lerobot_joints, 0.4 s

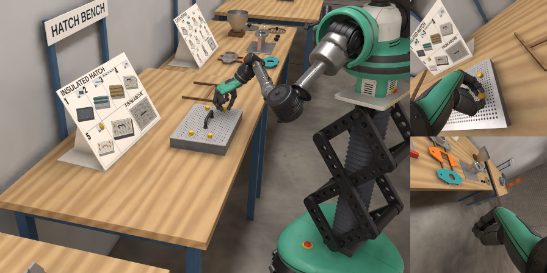R joints 57 74 -63 104 33 -82 59, 490 -478 137, -14 -35 -93, 85 -53 7, 0, tips 15 48 122, 24 51 126, 5 46 123, -10 43 56, -22 42 51. L joints 9 56 -21 123 17 -91 80, 429 331 64, 0 0 -100, -73 -69 0, 13, tips 15 -31 124, 24 -60 125, 6 -59 125, -10 -43 56, -22 -42 51. Torso joints 306. Base. Camera -646 1579 831, 60 -64 -48, -72 -69 1
{"right_j1.pos": 57.4, "right_j2.pos": 74.2, "right_j3.pos": -63.2, "right_j4.pos": 104.0, "right_j5.pos": 32.9, "right_j6.pos": -82.1, "right_j7.pos": 59.1, "right_grip.pos": 0, "right_thumb_x.pos": 15.3, "right_thumb_y.pos": 47.7, "right_thumb_z.pos": 122.2, "right_index_x.pos": 23.6, "right_index_y.pos": 51.0, "right_index_z.pos": 125.5, "right_middle_x.pos": 4.9, "right_middle_y.pos": 46.0, "right_middle_z.pos": 123.1, "right_ring_x.pos": -10.1, "right_ring_y.pos": 42.8, "right_ring_z.pos": 56.2, "right_little_x.pos": -21.9, "right_little_y.pos": 41.6, "right_little_z.pos": 51.1, "left_j1.pos": 8.8, "left_j2.pos": 55.8, "left_j3.pos": -21.4, "left_j4.pos": 122.9, "left_j5.pos": 17.0, "left_j6.pos": -90.8, "left_j7.pos": 79.7, "left_grip.pos": 14, "left_thumb_x.pos": 14.7, "left_thumb_y.pos": -31.5, "left_thumb_z.pos": 123.8, "left_index_x.pos": 23.7, "left_index_y.pos": -60.2, "left_index_z.pos": 125.4, "left_middle_x.pos": 6.1, "left_middle_y.pos": -59.4, "left_middle_z.pos": 125.2, "left_ring_x.pos": -9.9, "left_ring_y.pos": -43.1, "left_ring_z.pos": 56.1, "left_little_x.pos": -21.9, "left_little_y.pos": -42.3, "left_little_z.pos": 50.9, "t1.pos": 305.7, "forward.pos": 0.0, "left.pos": 0.0, "turn_left.pos": 0.0}

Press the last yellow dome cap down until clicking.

{"right_j1.pos": 57.3, "right_j2.pos": 74.1, "right_j3.pos": -63.3, "right_j4.pos": 103.9, "right_j5.pos": 32.8, "right_j6.pos": -82.0, "right_j7.pos": 59.1, "right_grip.pos": 0, "right_thumb_x.pos": 18.4, "right_thumb_y.pos": 71.7, "right_thumb_z.pos": 109.2, "right_index_x.pos": 19.3, "right_index_y.pos": 35.1, "right_index_z.pos": 118.2, "right_middle_x.pos": 5.0, "right_middle_y.pos": 36.0, "right_middle_z.pos": 117.0, "right_ring_x.pos": -10.4, "right_ring_y.pos": 42.7, "right_ring_z.pos": 56.4, "right_little_x.pos": -21.4, "right_little_y.pos": 41.6, "right_little_z.pos": 51.7, "left_j1.pos": 10.2, "left_j2.pos": 56.9, "left_j3.pos": -21.3, "left_j4.pos": 123.9, "left_j5.pos": 18.8, "left_j6.pos": -92.2, "left_j7.pos": 79.8, "left_grip.pos": 23, "left_thumb_x.pos": 14.6, "left_thumb_y.pos": -28.7, "left_thumb_z.pos": 123.8, "left_index_x.pos": 23.8, "left_index_y.pos": -66.2, "left_index_z.pos": 125.4, "left_middle_x.pos": 6.1, "left_middle_y.pos": -65.5, "left_middle_z.pos": 125.1, "left_ring_x.pos": -9.9, "left_ring_y.pos": -43.1, "left_ring_z.pos": 59.1, "left_little_x.pos": -20.9, "left_little_y.pos": -40.3, "left_little_z.pos": 54.9, "t1.pos": 306.5, "forward.pos": -0.1, "left.pos": -0.4, "turn_left.pos": 0.0}
